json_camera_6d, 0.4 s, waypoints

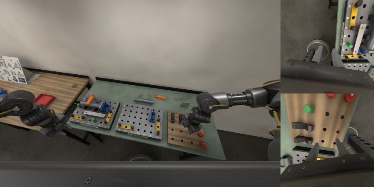R 310 241 653, -1 62 78, 22 76 -61, 54. L -449 224 570, 0 63 78, 42 -71 57, 32. Base. Head 0 51. Camera 811, 0 -63 -78
{"right": {"position": [0.310, 0.241, 0.653], "rotation": [0.975, -0.170, 0.145, 0.223, 0.763, -0.607], "gripper": 0.054}, "left": {"position": [-0.449, 0.224, 0.570], "rotation": [-0.907, -0.327, 0.265, 0.421, -0.708, 0.568], "gripper": 0.032}, "base": [0.000, 0.000, 0.000], "head": [0.001, 0.892]}

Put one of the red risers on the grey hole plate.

{"right": {"position": [0.435, 0.305, 0.618], "rotation": [0.833, -0.429, 0.349, 0.553, 0.652, -0.519], "gripper": 0.054}, "left": {"position": [-0.449, 0.224, 0.570], "rotation": [-0.907, -0.327, 0.264, 0.421, -0.708, 0.568], "gripper": 0.032}, "base": [0.000, 0.000, 0.000], "head": [0.001, 0.892]}
